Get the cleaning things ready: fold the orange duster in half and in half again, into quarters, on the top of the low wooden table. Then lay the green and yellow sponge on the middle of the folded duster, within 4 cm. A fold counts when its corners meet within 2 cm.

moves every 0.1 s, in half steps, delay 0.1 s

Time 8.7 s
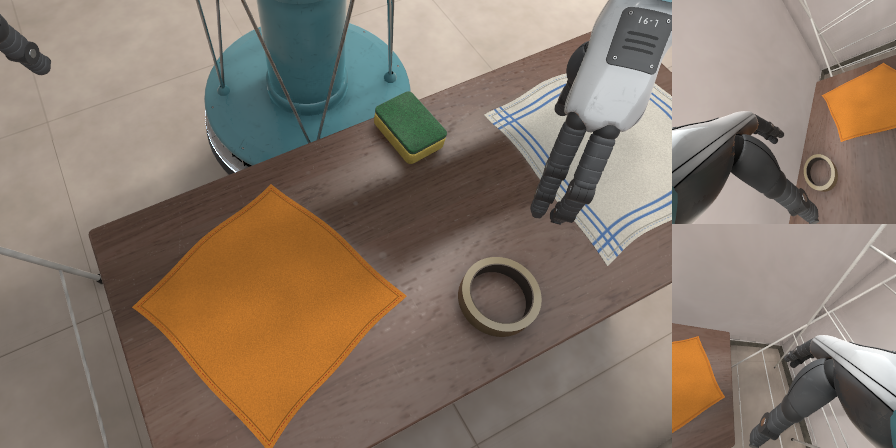C563 R434575311500600500467500405096t515488623i521606624m504606625e377539366 L547593315500600500533500595096t515512623i521394624m504394625e588571397

hold
R506514502500502500500t500506501i500494501m500494500 L488508493500502500500t500494501i500506501m500506500
R516534505500508500500t500511501i500489501m500488500e511498493 L471522482500506500500t500489501i500511501m500512500
R525556507500512500500t500511501i500488501m500488500e521504489 L452536471500512500500t500489501i500512501m500512500
R532568507500514500500t500512500i500488500m500488500e529508485 L437546461500516500500t500488500i500512500m500512500
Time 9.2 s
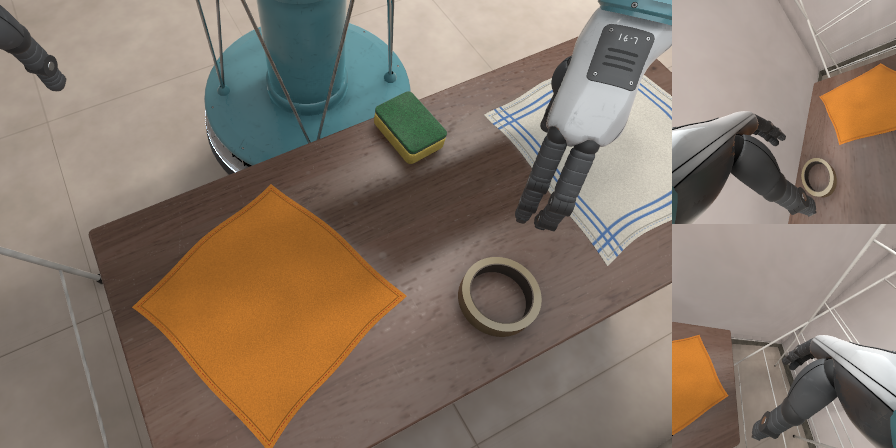C563 R436580311500600500464500407086t515496624i521596626m504598625e378540366 L543597312500600500535500594086t515504624i521404626m504402625e588571394

R535578510500516500500t500512500i500489500m500488500e538514484 L427552457500516500500t500488500i500511500m500512500
R538582509500518500500t500511500i500490500m500489500e545510481 L426554455499516502500t500489500i500510500m500511500
R539584512500518500500t500508500i500496500m500497500e549524485 L426554455499518502500t500492500i500504500m500503500
R538584509500518500500t500501500m500498500 L423554456499518502500t500499500m500501500
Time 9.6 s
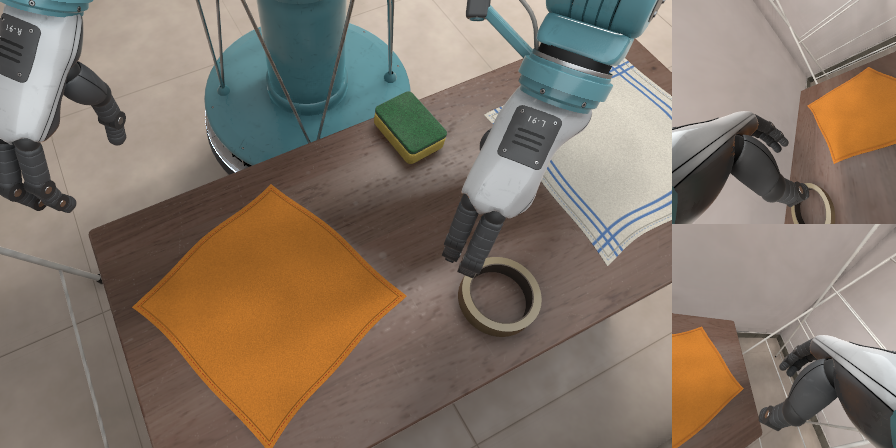C563 R444596313500600500453500412059t515510624i521583626m504584625e386542362 L528608303500600501546499589059t515490624i521417626m504416625e584574382

R538586509500518500500t500503500i500497500m500498500 L423554456499518502500t500497500i500503500m500502500
R540584511498516499500t501513499i500490499m500494499 L423554456499518502500t500488499i500509499m500506499
R539584512498516499500t500501500i500499500m500498500 L424554454499518502500t500499500i500501500m500502500
R537584511500518500500i500502500e559558515 L424554454499518502500i500498500
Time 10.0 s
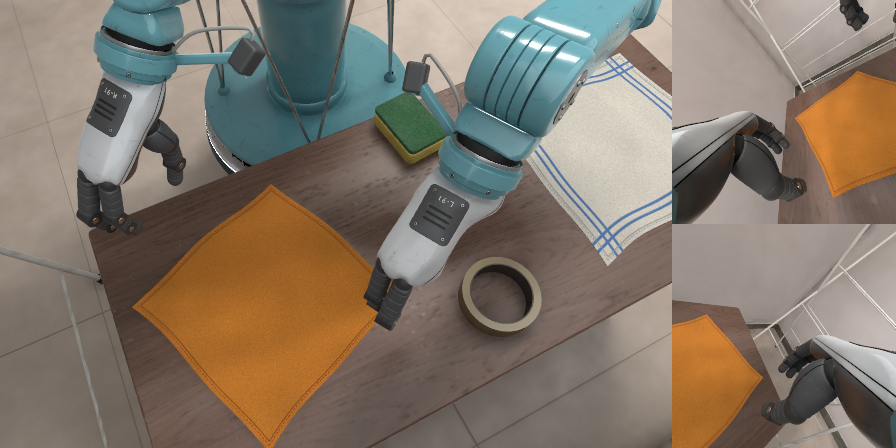C563 R452614315500600500442500419046t516518624i521577625m504580625e398551361 L513619294500600501558499582047t515483624i521423625m504420625e574581369

R533582510500516500500e558560522 L427558457499516502500
R528580509500514500500e555562530 L434562461499516502500
R521572506498510499500e545552530 L451562472499512502500
R512560504e531534522 L471558485
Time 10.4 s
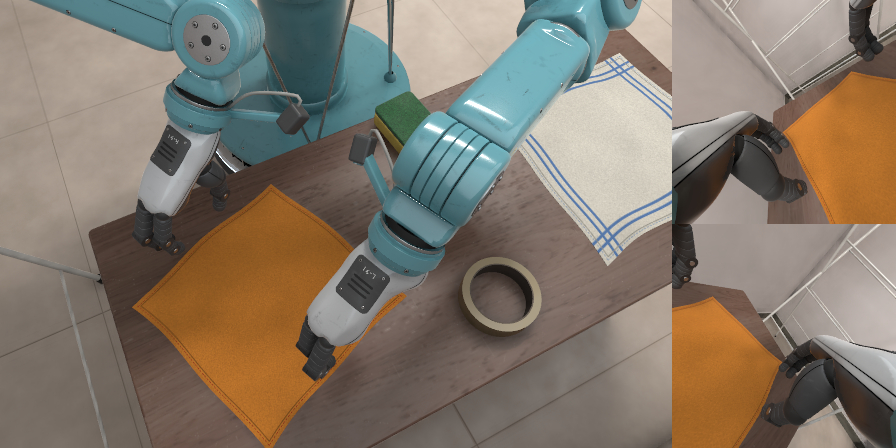C563 R458632317500600501433500426053t515513624i521581625m504581625e410563366 L498632285500600501567499574054t515487624i521419625m504419625e560585360

R506536502e517516511 L486540495
R502514501
R500504500500500500500
hold
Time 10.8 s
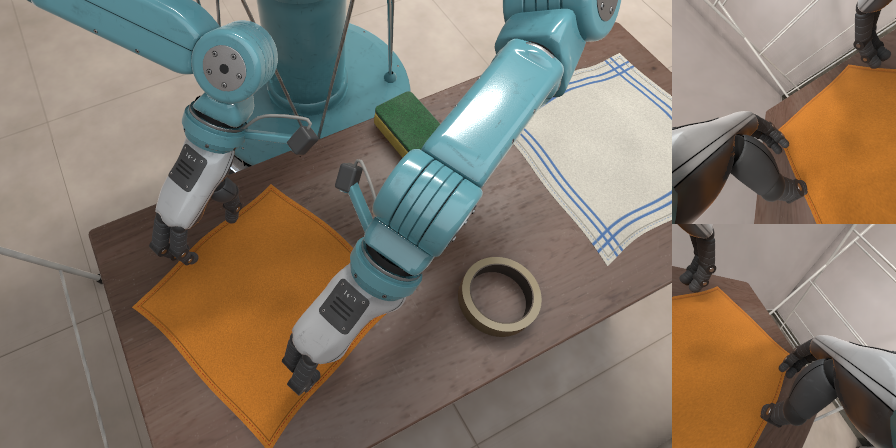C563 R459638318500600500432500427053t515513624i521581625m504581625e415568369 L496638284500600500568500574054t515487624i521419625m504419625e555586358

hold
R497518500 L500518497498502499500
R495534504 L498536496
R495538504 L497540498
R499532502 L498532499
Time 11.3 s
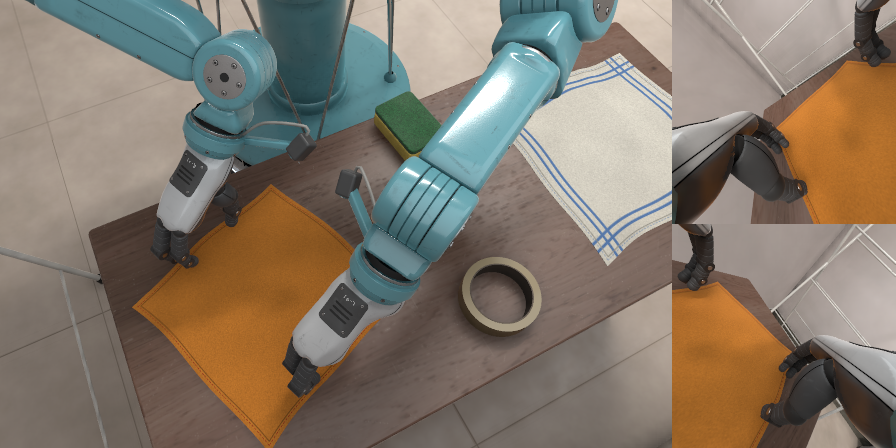C563 R459642318500600500432500427053t515512624i521581625m504581625e415569370 L496642283500600500568500573054t515488624i521419625m504419625e554587358

R500518500 L500518500
R498506499
hold
hold
R500502500 L500502500
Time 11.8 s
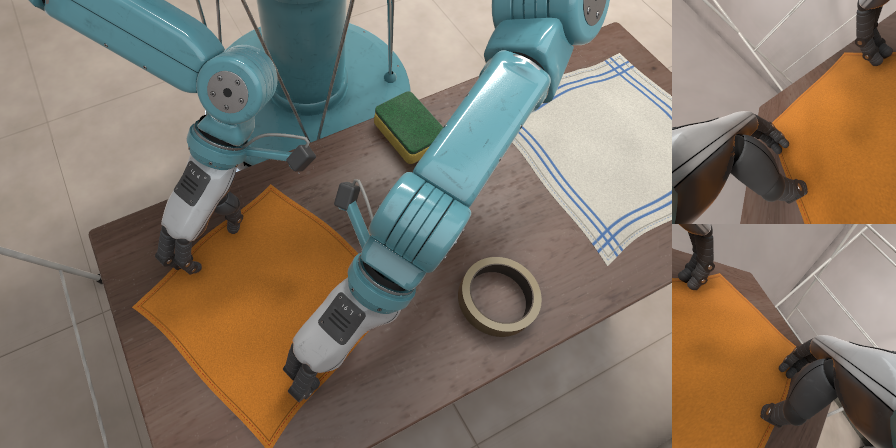C563 R459646318500600500432500427053t515512624i521581625m504581625e417571371 L495646283500600500568500573054t515488624i521419625m504419625e553587359

R500504500m500501500 L500504500
R500506500 L500506500
hold
hold
L502508501
R500506500
Rm500502501
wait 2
Rt500505500i500495500m500496501 Lt500495500i500505500m500505500
Rm500495500
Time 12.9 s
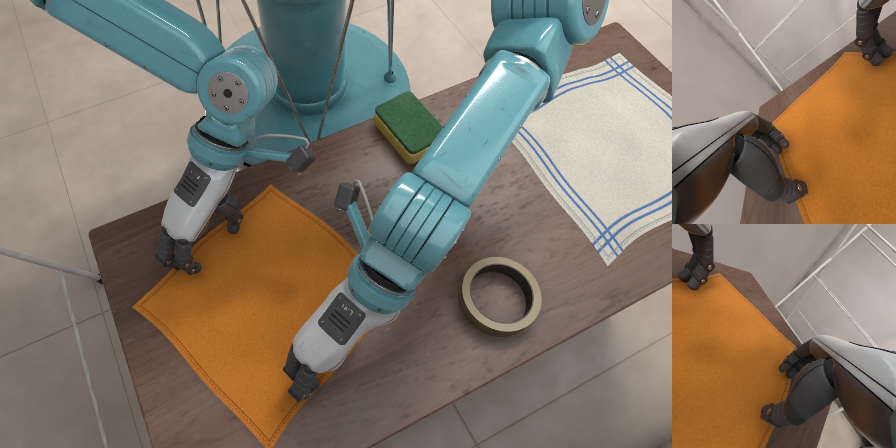C563 R459646318500600500432500427054t515512624i521581625m504581625e417571371 L495646283500600499568500573054t515488624i521419625m504419625e553587359

Ri500495500 Li500505500m500505500
Rt500505500i500495500m500495500 Lt500495500i500505500m500505500
R499506502i500495500m500495500 L502506501t500495500i500505500m500505500
Ri500495500m500495500 Li500505500m500505500
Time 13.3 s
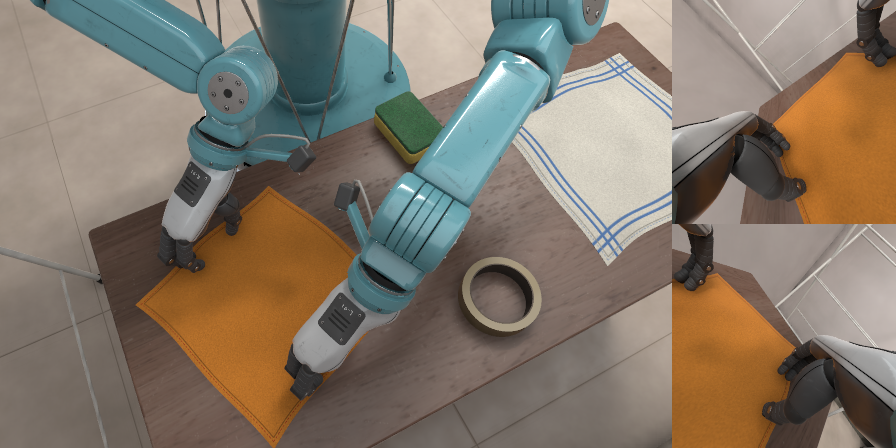C563 R459646318500600500432500427044t515516624i521575626m504575625e417571371 L495646283500600499568500573045t515485624i521425625m504425625e553587359

Rt500505500i500495500m500495500 Lt500495500i500505500m500505500
Ri500494500m500496500 L502508501t500495500i500505500m500505500
Rt500505500i500494500m500496500 Lt500495500i500505500m500505500
Rt500505500i500494500m500495500 Lt500495500i500506500m500505500
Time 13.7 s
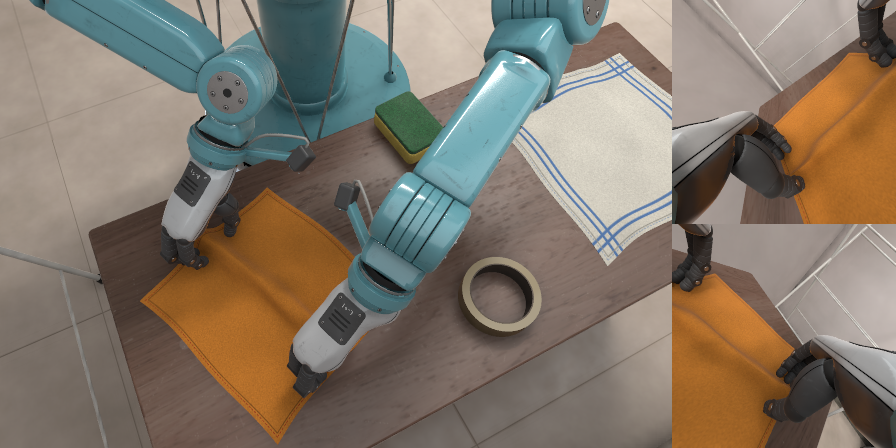C563 R459646318500600500432500427035t515519625i521568626m504569625e417571371 L495646283500600499568500573035t515481625i521430626m504432625e553587359

Rt500506500i500494500 Lt500494500i500506500m500505500
Rt500506500i500494500m500496501 Lt500494500i500506500m500505500
Rt500506500i500494500m500496501 Lt500494500i500506500m500505500
Rt500507500i500494500m500495500 L500508503t500493500i500506500m500505500
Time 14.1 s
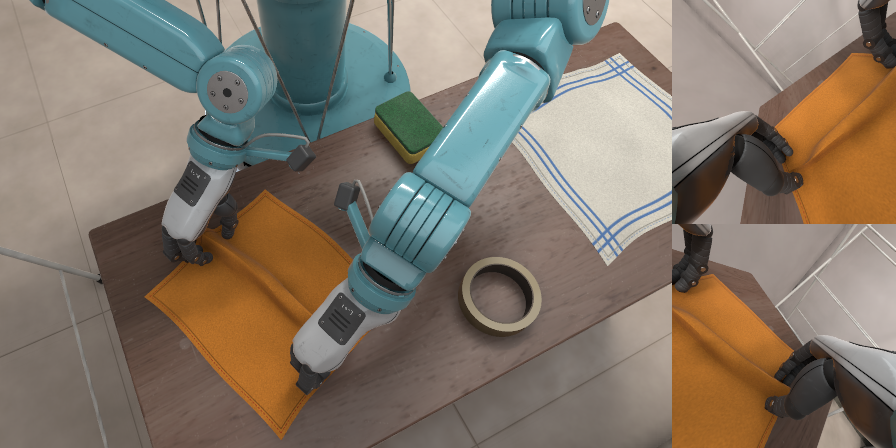C563 R459646318500600500432500427024t515523625i521562626m504564626e417571371 L495646283500600499568500573024t515477625i521437626m504438625e553587358

Rt500507500i500493500m500494500 Lt500493500i500506500m500505500
Rt500507500i500493500m500494500 Lt500493500i500507500m500505500
Rt500507499i500493499m500495500 L502508501t500493499i500507499m500505500
Rt500508499i500492498m500494499 Lt500492499i500508499m500505500
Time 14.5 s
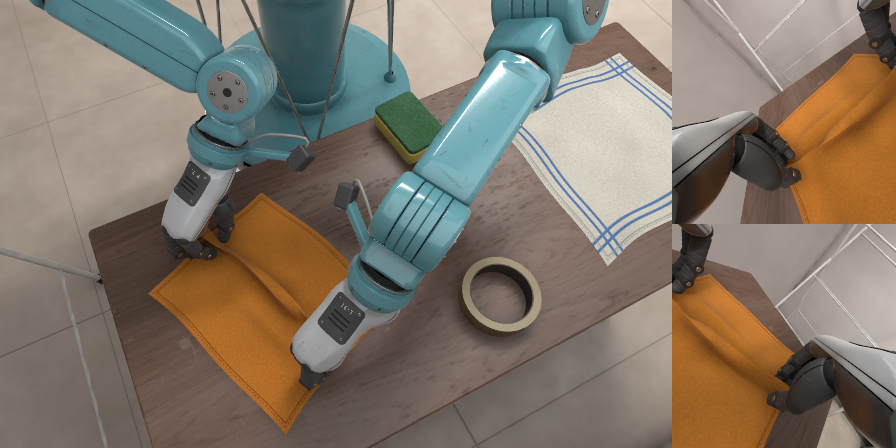C563 R459646318500600500432500427011t515530625i521554626m504557626e417571371 L495646283500600499568501573012t515470625i521443626m504444625e553587359

Rt500507499i500493498m500494499 Li500508499m500505500
Rt500506500m500495500 Lt500494500i500507499m500505500
Rt500501500m500496501 Lt500494500i500506498m500505500
Rm500496500 Lt500495498m500502499
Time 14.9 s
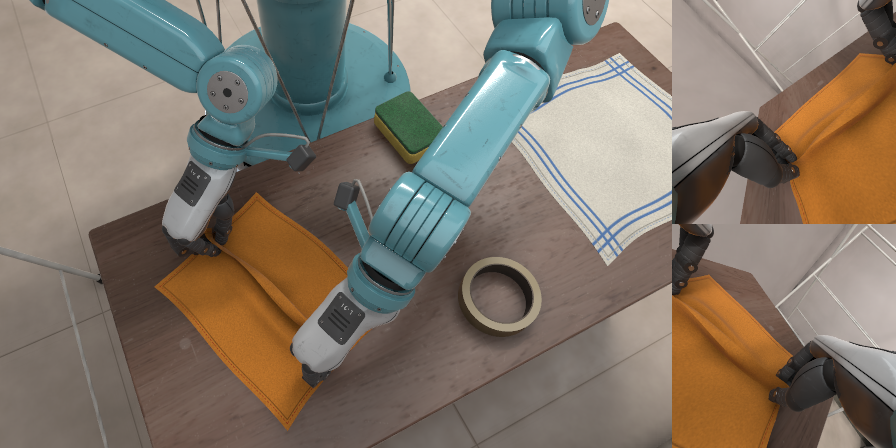C563 R459646318500600500432500427000t515535625i521549625m504551625e417571371 L495646283500600499568501573002t515466625i521449626m504449626e553587359

Rt500507498m500499499 Lt501486496i499509497m500505498
Rt501515495i499493497m500498497 Lt502478492i498513494m500507496
Rt502522492i498488495m501496497 Lt502475491i498515493m501508496
Rt502523492m501494497 Li497515493
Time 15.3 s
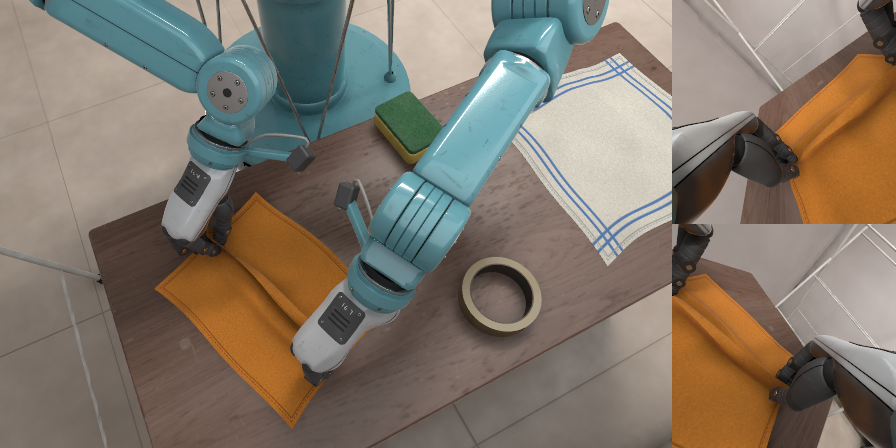C563 R459646318500600500432500427000t515535624i521549625m504549624e417571371 L495646283500600499568500573000t515465625i522451625m504451625e553587359

Rt502522492
Ri500487494
hold
hold
R496488502 L500488500
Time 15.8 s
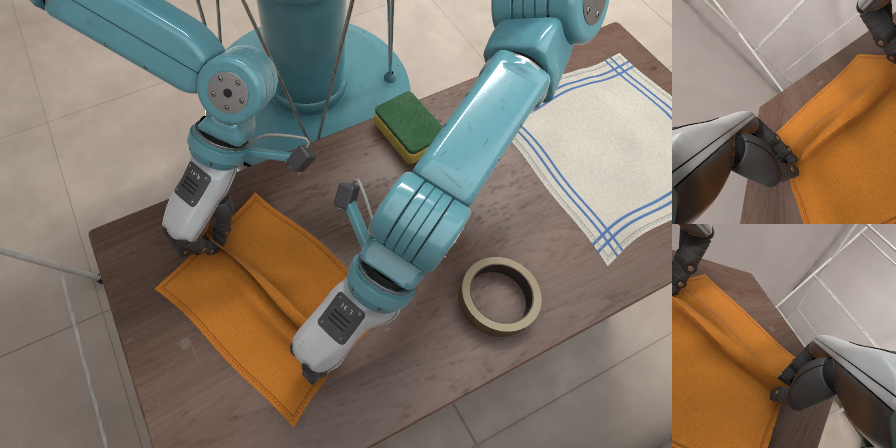C563 R459646318501600500432500427000t514536625i517549625m505549625e417571371 L495646283500600499568500573000t515465625i521451625m505451625e553587359

R496468499 L500470497
R495452496 L499454494
R497448498 L499446494
R496448495 L499446494
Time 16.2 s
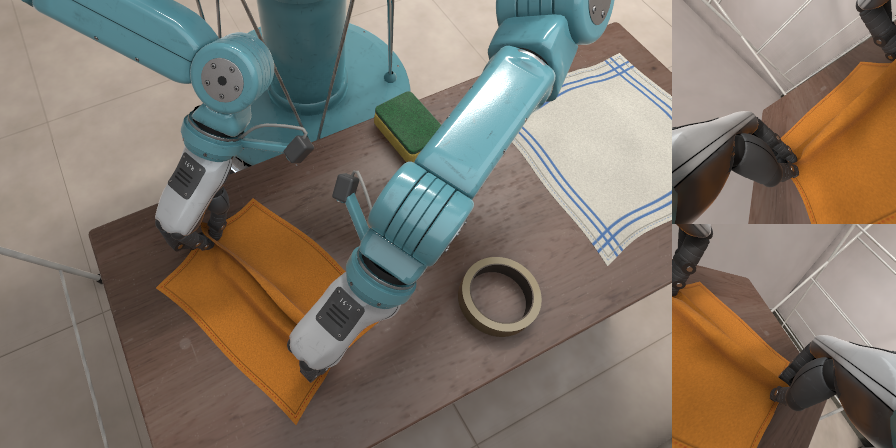C563 R458641318500600500432500427000t514536625i517550625m505549625e414569369 L495641283500600500568500573000t515465625i521451625m505451625e554587358

R495448494 L498446493
R492448491 L494448488
R488450486 L491450483
R484456478 L486454476
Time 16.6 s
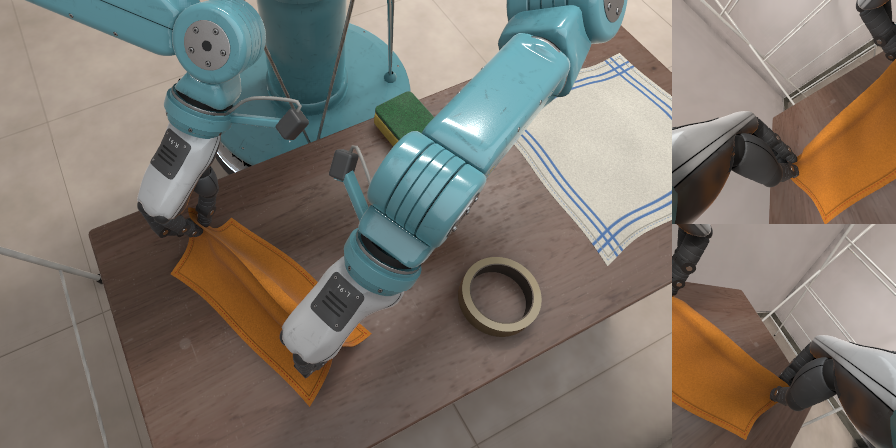C563 R457629316500600500432500427000t514536625i517550625m505549625e410564366 L494629282500600500568500573000t515465625i521451625m505452625e555585355

R479462471 L479460471
R478468470 L479468468
R479474471e486488495 L480472470
R486484482 L487484480
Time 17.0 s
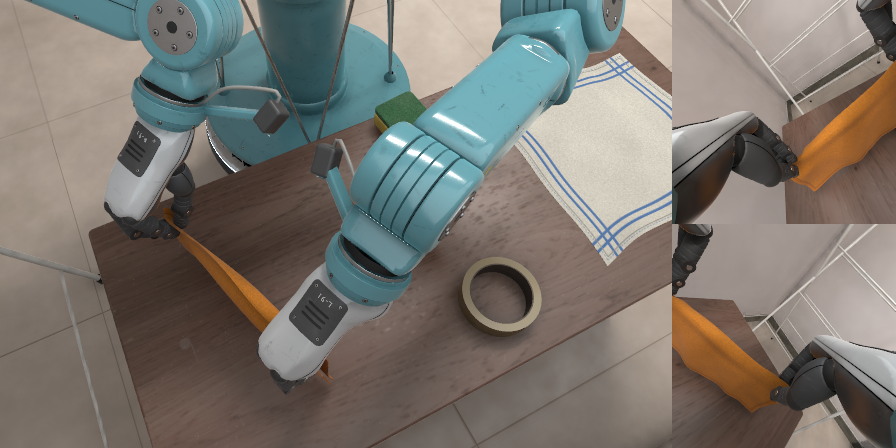C563 R453621311500600500432500427000t514536625i517550625m505549625e407559363 L490621276500600500568500573000t515465625i522451625m505452625e551582349

L495494494
hold
R500500500
hold
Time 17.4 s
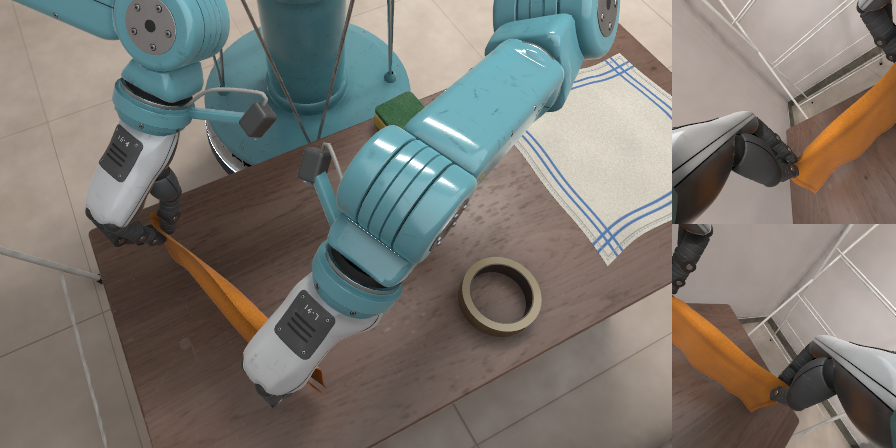C563 R452619308500600500432500427000t514536625i517550625m505549625e406558363 L488619274500600500568500573000t515465625i522451625m505452625e549581346

hold
hold
hold
hold
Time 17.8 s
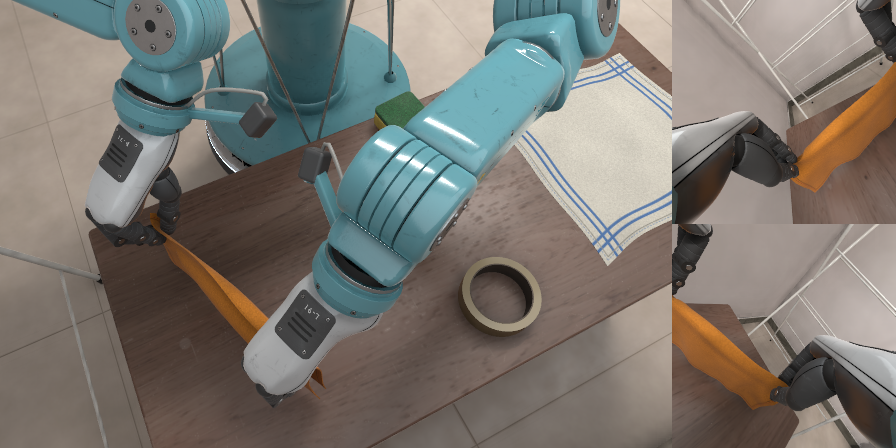C563 R452619308500600500432500427000t514536625i517550625m505549625e406558363 L488619274500600500568500573000t515465625i522451625m505452625e549582347

hold
hold
hold
hold
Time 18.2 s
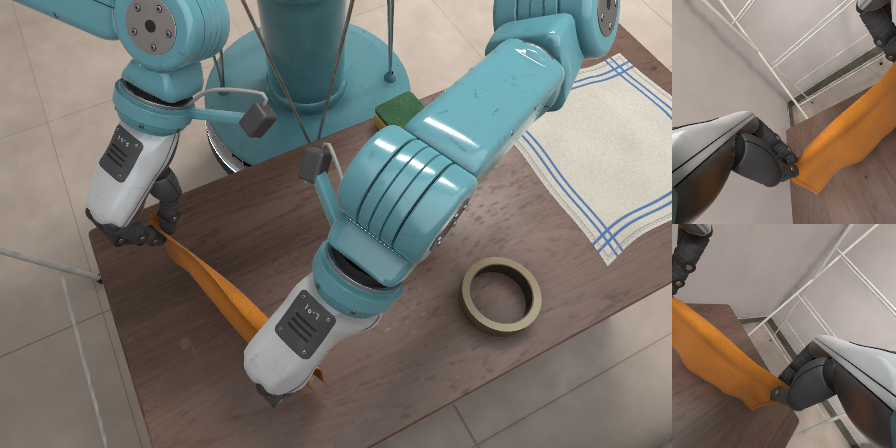C563 R452619308500600500432500427000t514536625i517550625m505549625e406558363 L488619274500600500568500573000t515465625i522451625m505452625e549582347

hold
hold
hold
hold
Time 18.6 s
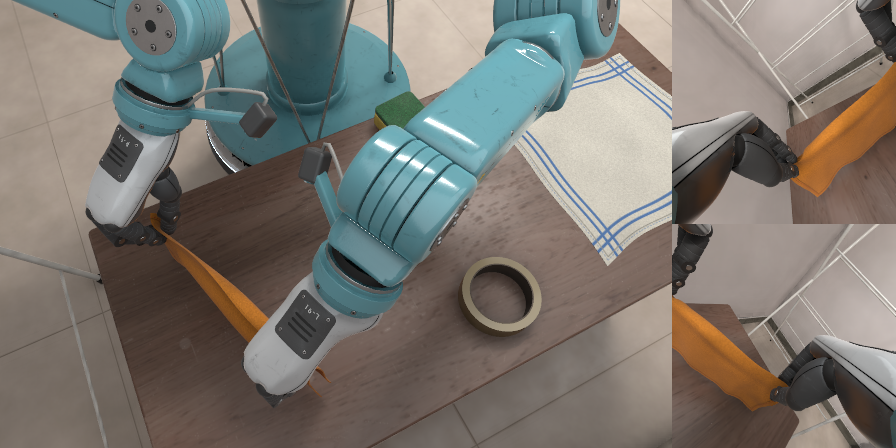C563 R452619308500600500432500427000t514536625i517550625m505549625e406558363 L488619274500600500568500573000t515465625i522451625m505452625e549582347

hold
hold
hold
hold
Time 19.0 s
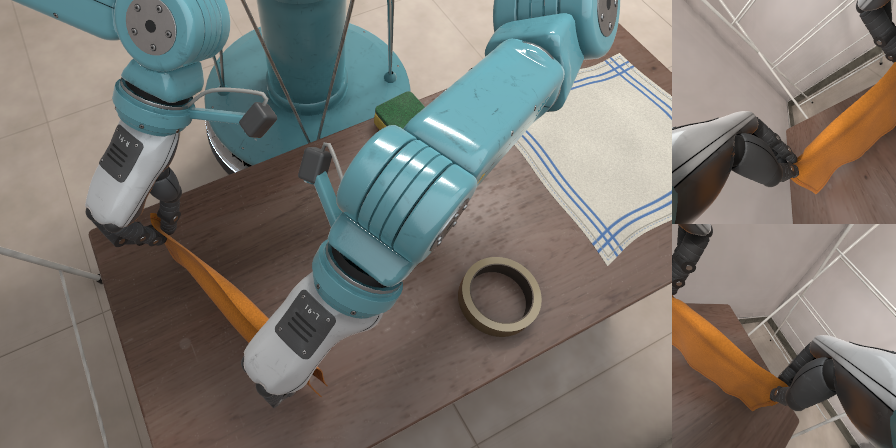C563 R452619308500600500432500427000t514536625i517550625m505549625e406558363 L488619274500600500568500573000t515465625i522451625m505452625e549582347

hold
R507520508 L508520506
R513536515 L515538514
R524538528 L526538525
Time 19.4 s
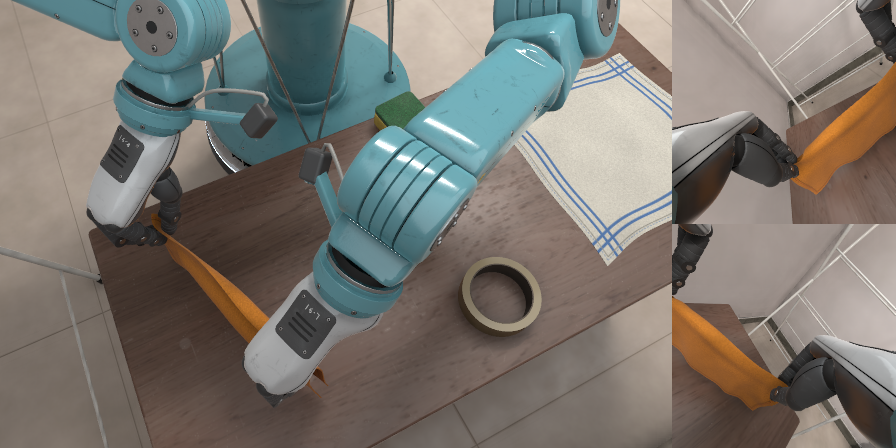C563 R452620309500600500432500427000t514536625i517550625m505549625e407559363 L489620274500600500568500573000t515465625i522451625m505452625e550582347

R532530537 L534528534
R537524541 L538526539
R536526538 L538526539
R536530538 L536528538
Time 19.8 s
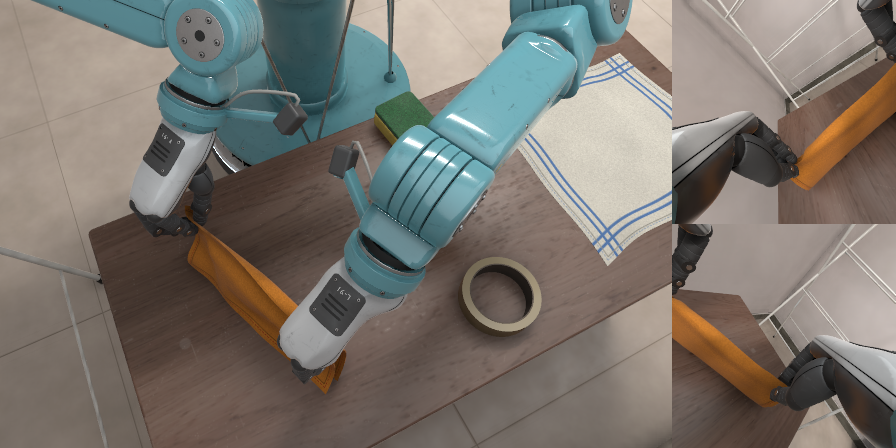C563 R458627316500600500432500427000t514536625i517550625m505549625e411563365 L495627281500600500568500573000t515465625i522451625m505452625e556584355

R535532540 L536532535
R533534536 L533536536
R530538533 L533538533
R530540533e530530526 L531540532
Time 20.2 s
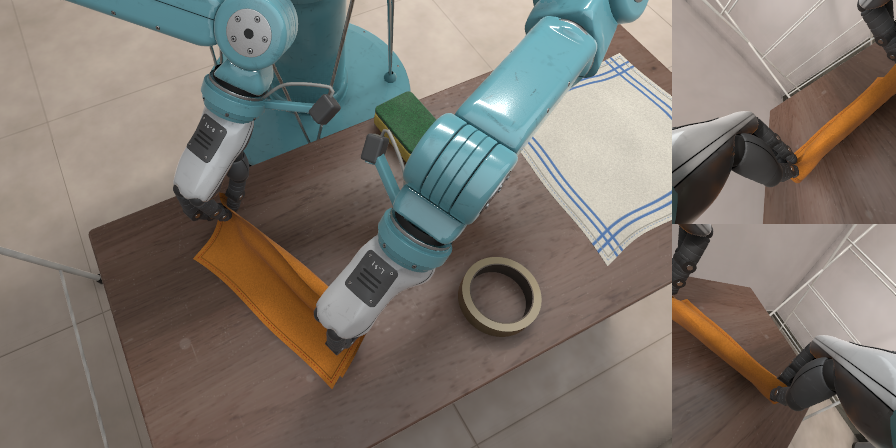C563 R466634323500600500432500427000t514536625i517550625m505549625e417567368 L503634289500600500568500573000t515465625i522451625m505452625e563585363

R528542532e530538536 L530540530
R527538531e530532530 L528540529
R523534526e525518520 L526534525
R513522515 L516522515
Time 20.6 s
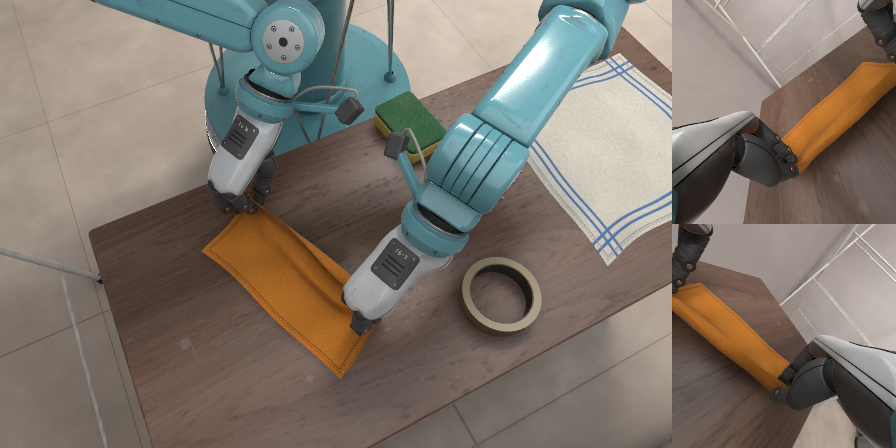C563 R472642330500600500432500427000t514536625i517550625m505549625e424574374 L509642296500600500568500573000t515465625i522451625m505452625e568585370

hold
hold
hold
R500500503t503520493i502488495m500496498 L502500501t502479492i498513494m499505497
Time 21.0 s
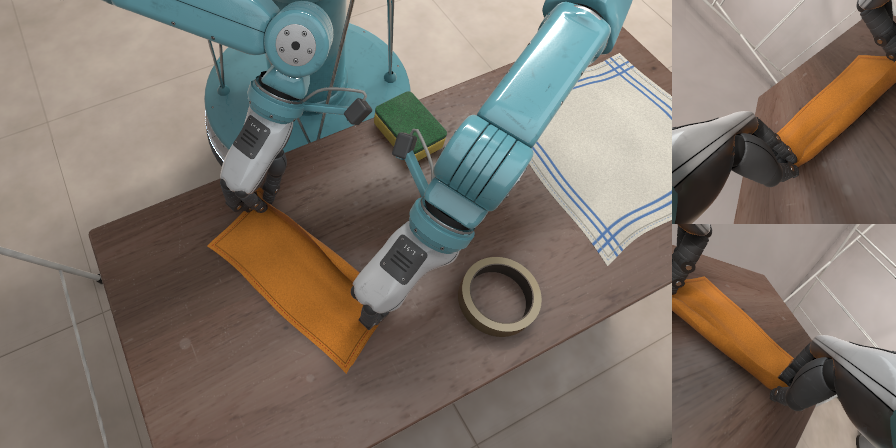C563 R474645332500600500432500427000t514536625i517550625m505549625e426575375 L511645298500600500568500573000t515465625i522451625m505451625e569584372

R504500505t502506497i503500499m499508500 L503500502t501493497i500499499m498492500
R505500506t501486500i503520502m499522502 L506500505t500513500i500482502m499479502
R505500504t501476500i502530500m500530500 L506500505t500524500i500472500m500471500
R505500504t500475501i502527500m500523500 L504500505t500525500i499476500
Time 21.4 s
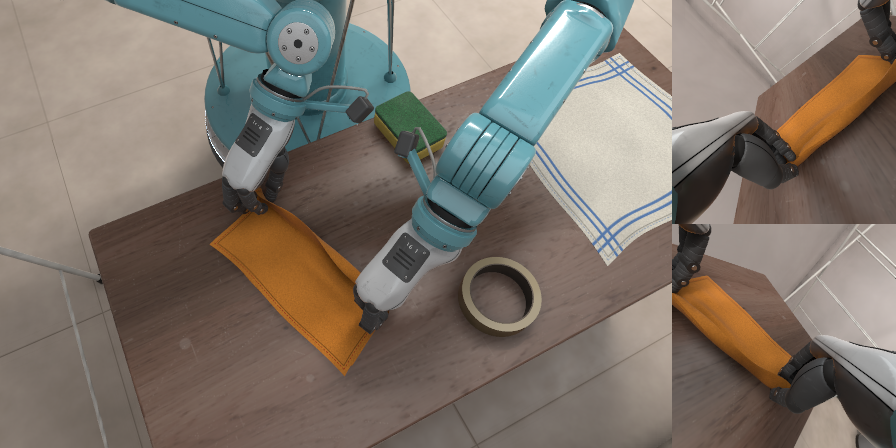C563 R474645333500600500432500427015t515531624i520560626m504563626e426575375 L512645298500600500568500573015t515469624i521441626m504438626e570584372

R506500505t500486500m500513499 L504500505t500514500i500483499m500486499
R508500506 L505500506
R507500508t500499500 L507500508
R507500508 L508500509i500499500
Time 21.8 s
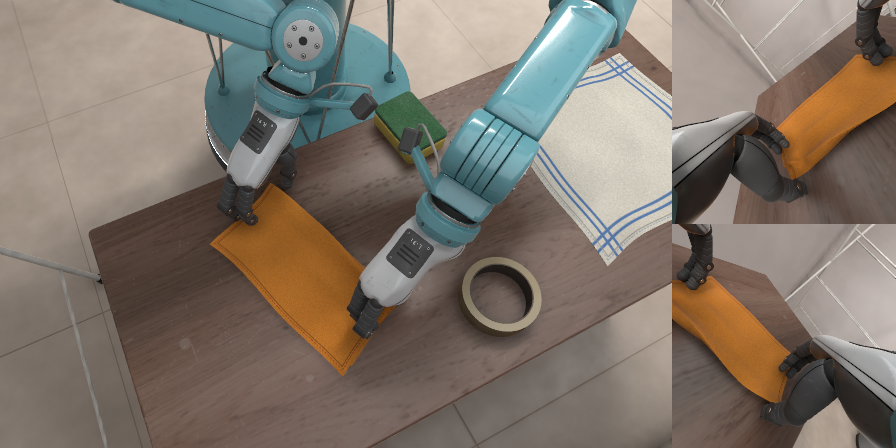C563 R476645334500600500432500427054t515512624i521581625m504582625e427575376 L513645300500600500568500573054t515488625i521419626m504419625e571584373

R510498510 L507498511t500499500
R511494511 L509496512
R510488510 L510490510
R505476506 L506474505
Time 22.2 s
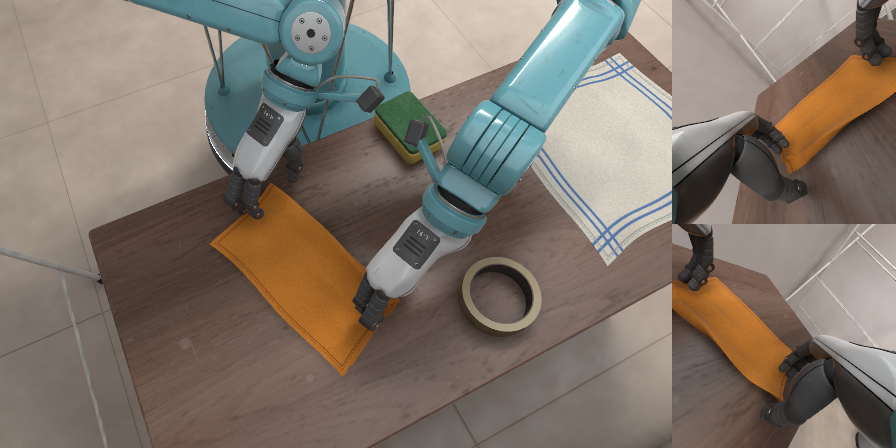C563 R478644336500600500432500427054t515512625i521581625m504582625e428575376 L515644302500600500568500573054t515488625i521418626m504419625e573583375

R502466501500498500500 L500464503500502500500
R501470496500486500500 L486470492500514500500
R503482490502472501500 L472484481500528500500
R503490487502464501500e473492489 L466490476501534498500
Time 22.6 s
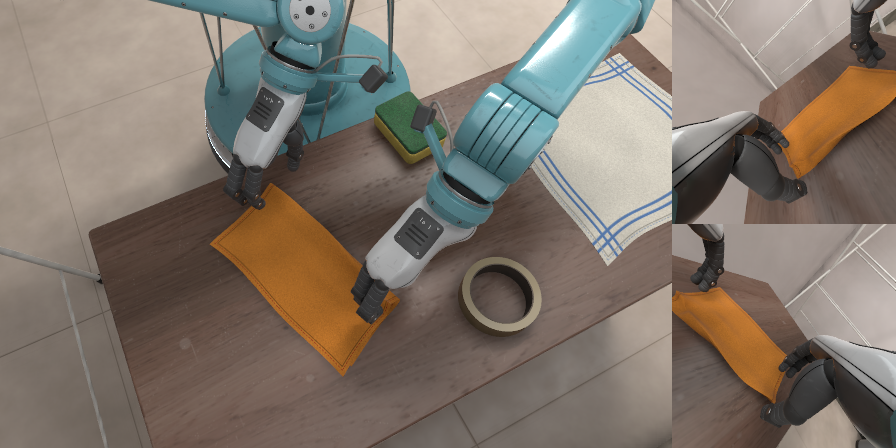C563 R478638336500600500437500422054t515512625i521581625m504582625e426574374 L513638301500600499573500568054t515488625i521418626m504419625e576580374

R503492487500464500500e469494491 L466488476501536498500
R503490487498464499500 L464488475500536500500
R503492487500464500500 L463490476502536501500
R505492486500464500500e473488489 L463490479502536501500
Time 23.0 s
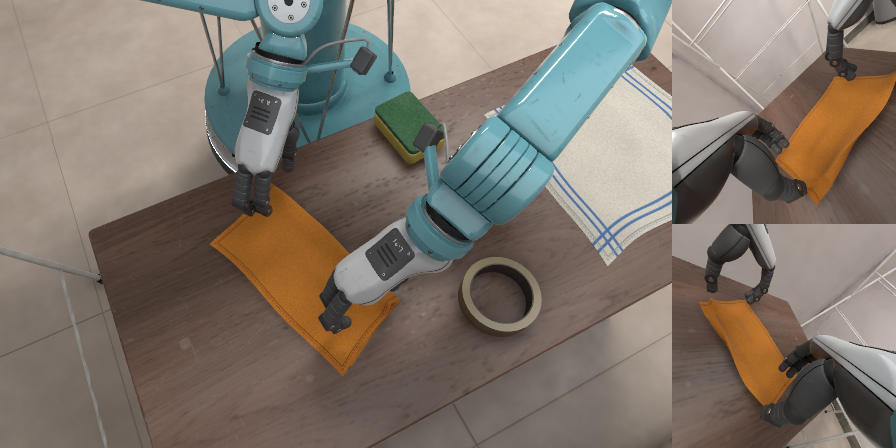C563 R479636333500600500460500408054t515512625i521581625m504582625e420571371 L506636296501600500588499547054t515488625i521418626m504419625e572578362

R505494486500466500500e473490492 L465490483500536500500
R507494488501466498500e475490493 L469492488499536502500
R507494488501464498500e474492495 L472494494500534500500
R509494485500464500500e478494496 L476494499500534500500
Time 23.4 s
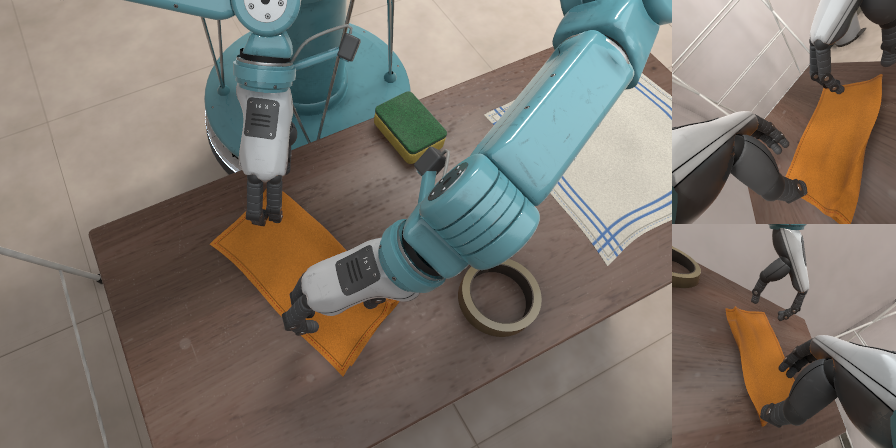C563 R480635331500600500485500401054t515512625i521581625m504582625e415569369 L499634293500600500598500522054t515488625i521418626m504419625e566578353

R511496483500464500500e481498498 L478496503500536500500
R513496483500464500500e483500502 L482498507500536500500
R513496483500464500500e486502505 L483500509500536500500
R515500484500466500500e489504504 L484500511500534500500
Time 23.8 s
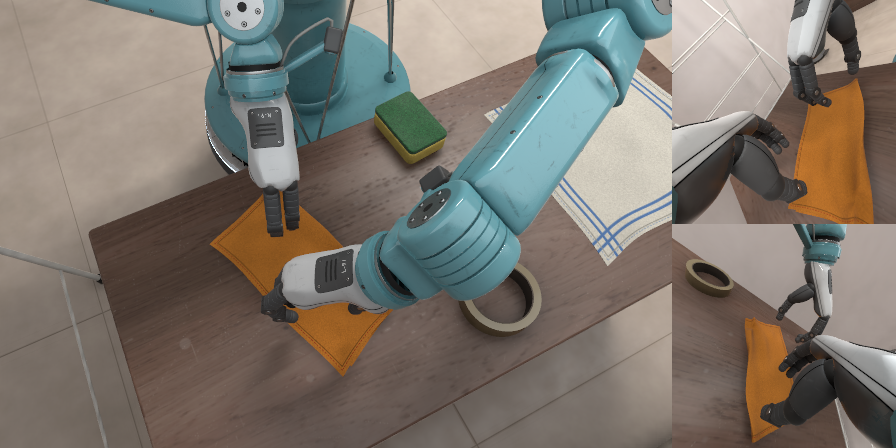C563 R483634327499600500512500401054t515512625i521581625m504582625e411568369 L494634294500600499600500495054t515488625i521418626m504419625e560577347

R517500485498466499500e492506504 L486502512500534500500
R517500485500464497500e494506505 L485502513500536500500
R515502484501464498500e498504506 L483500515500536500500
R515504484500464500500e503504502 L483502515501536498500
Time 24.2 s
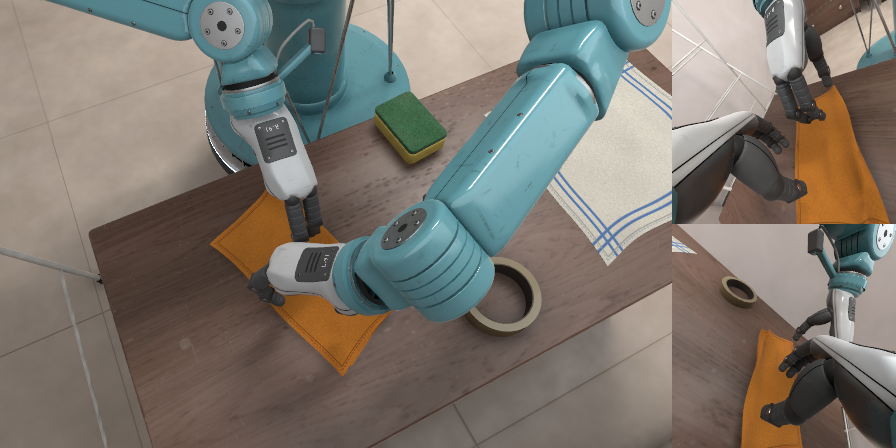C563 R486634324500600500538500407054t515512625i521581625m504582625e409569370 L491634296500600499595500470054t515488625i521418626m504419625e555576343

R518504483500464500500e507502501 L483504515501536498500
R520506480500464500500e514500498 L481504515500534500500
R524506478500466500500 L478506518500534500500
R527508478500466500500 L477510523501534498500
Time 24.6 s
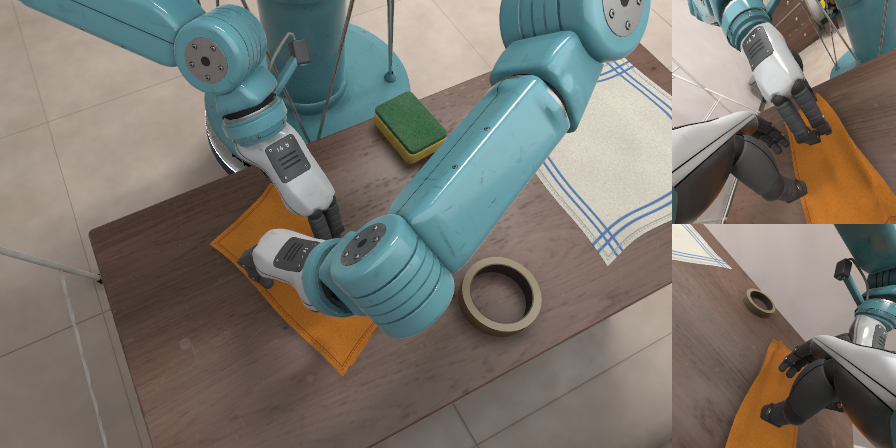C563 R490635320499600500560501420054t515512625i521581625m504582625e411569370 L487635300500600499584500446054t515488625i521418626m504419625e549575339

R524510476498470499500 L476510522500530500500
R515506484498482499500 L485508516500518500500
L495502506
R501500498
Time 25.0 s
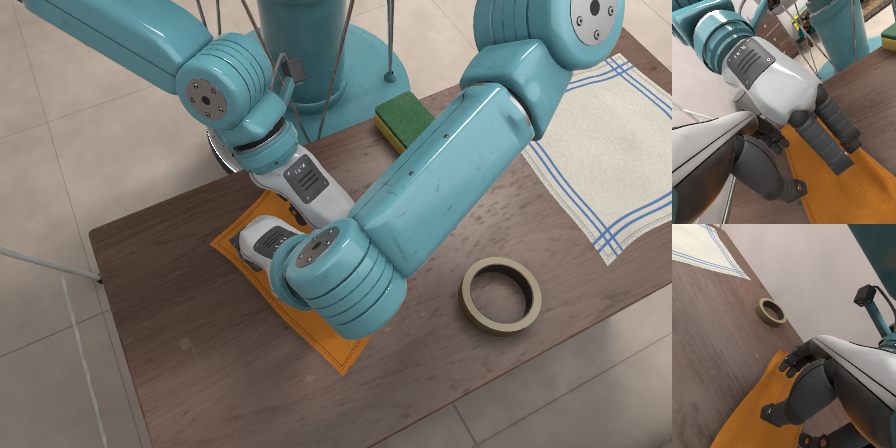C563 R494636316500600500573500432054t515512625i521581625m504582625e417565367 L483637303500600499573499432054t515488625i521418626m504419625e543575337

hold
hold
R506520499501502498500 L507516498502504501500t500506500i500495500m500494500
R511542496501504498500 L512530497t500508500i500492500m500492500
R511548493 L510532497501504498500
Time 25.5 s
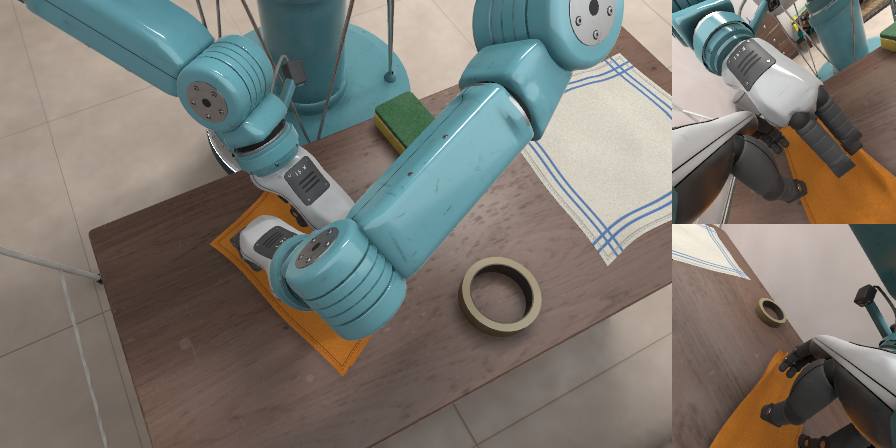C563 R495638316500600500573500432054t515512625i521581625m504582625e418566367 L483638303500600500573500431056t515489625i521417626m504417625e542575337

R506538495 L506526499
R501520498 L502514501500500500500
R500508500 L502506501
hold
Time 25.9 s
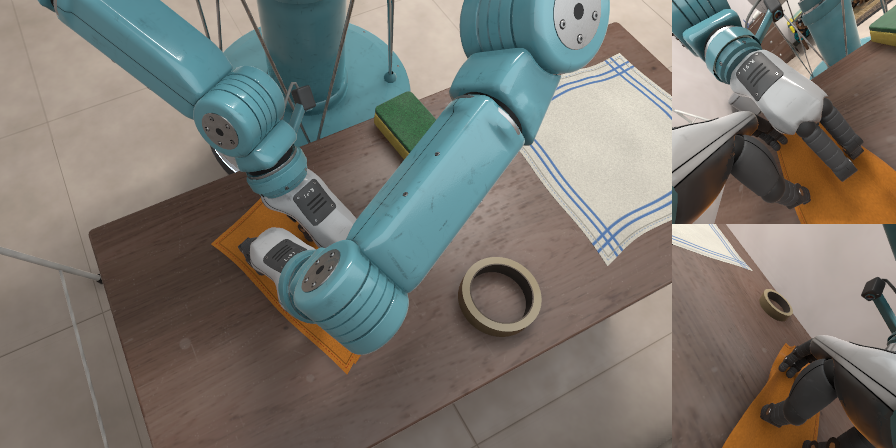C563 R496646315500600500572500431054t515512625i521581625m504582625e425568369 L485643303500600501572500430069t515495625i521411626m504411625e540576337

hold
hold
R500502500
R500506500
R500508500
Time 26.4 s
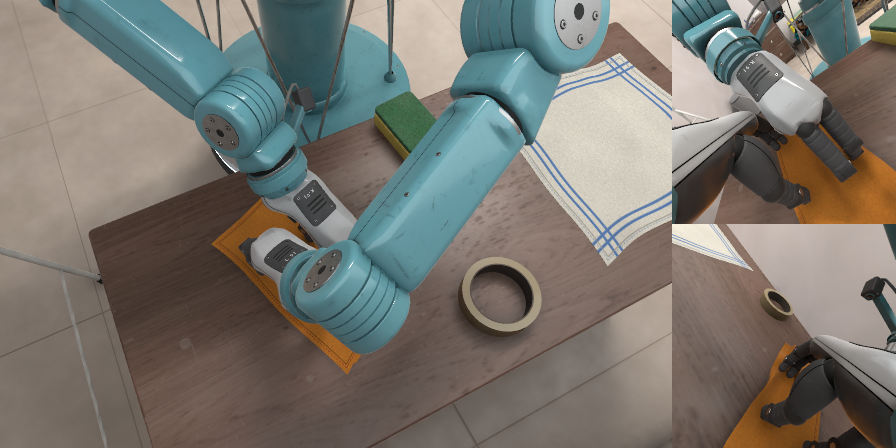C563 R496646315500600500572500431054t515512625i521581625m504582625e425568369 L485643303500600500572500430069t515495625i521411626m504411625e540576337

R499508502
R499508502t500501500
Rm500500501
Rt500502500
Rt501502500
hold
Ri499501500
Rt501503500
Rt500506500i500495500m500495500
hold
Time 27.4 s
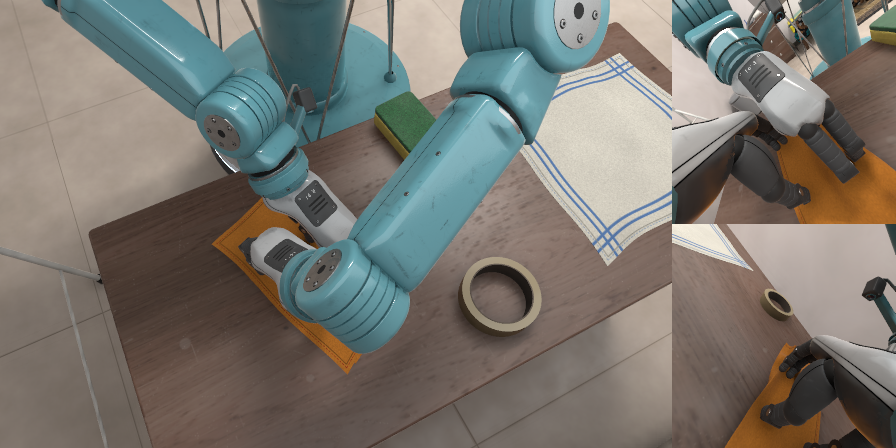C563 R497646315500600500572500431055t515511625i521581625m504581625e425568370 L485643303500600500572500430069t515495625i521411626m504411625e540576337

R497506500m500495500
Ri500495500m500495500
R497506500t501505500i500495500m500495500
Ri500495500m500495500
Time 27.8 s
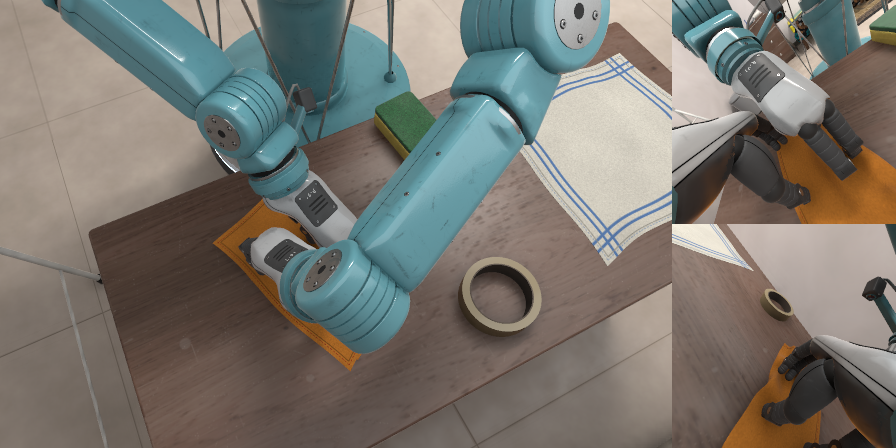C563 R497646315500600500572500431046t515514625i521576625m504576625e425568369 L485643303500600500572500430069t515495625i521411626m504411625e540576337

Rt500505500i500495500m500495500
Rt500505500i500495500m500495500
Rt500506500i500495500m500495500
Rt500506500i500495500m500495500
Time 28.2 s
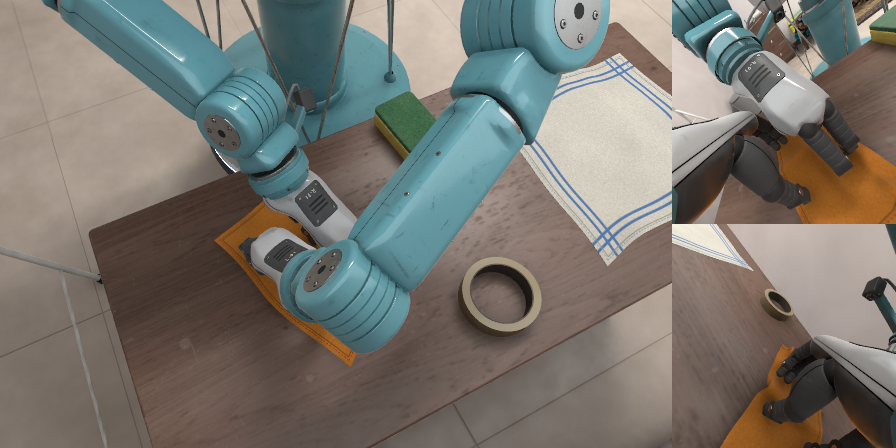C563 R497646315500600500572500431038t515517625i521570625m504570625e425568369 L485643303500600500572500430069t515495625i521411626m504411625e540576337

Rt501506500i500494500m500495500
Rt501507500i500494500m500495500
Rt501507500i500494500m500495500
Rt500508500i500494500m500495500
